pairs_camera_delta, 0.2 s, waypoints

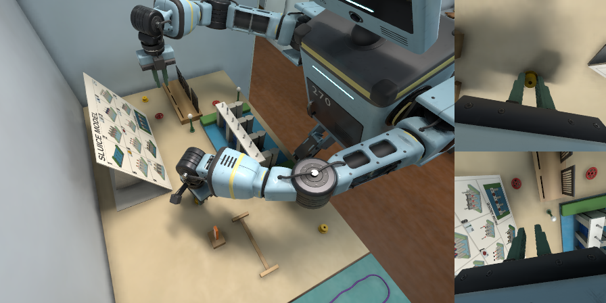R -232 -244 841, -2 62 79, 90 -33 28, 18. L -98 160 809, -2 61 79, -66 -61 45, 21. Base. Camera 757, 1 -61 -79

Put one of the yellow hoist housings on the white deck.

R: position x=+0 y=+0 z=+0 | L: position x=+0 y=-5 z=-5 rotation rx=+0.0 ry=+0.0 rz=+0.0 grip=-21 | base forward=+0 left=+0 turn_left=+0.0
